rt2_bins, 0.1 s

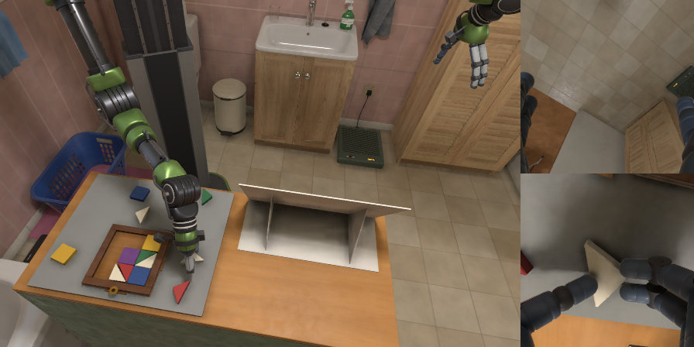R 642 -75 22, -1 0 -100, -97 23 1, 17, tips 0 -17 128, 12 18 131, -12 17 131. L 546 753 415, 10 10 -99, -99 0 -10, 126, tips 0 75 145, 12 -74 147, -12 -74 147. Base. Camera 1108 -76 897, -60 26 -75, 36 93 3

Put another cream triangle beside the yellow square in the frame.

0 128 128 130 128 128 128 250 128 128 128 128 128 128 128 128 128 128 128 128 128 128 128 0 128 128 128 128 128 128 128 128 128 128 128 128
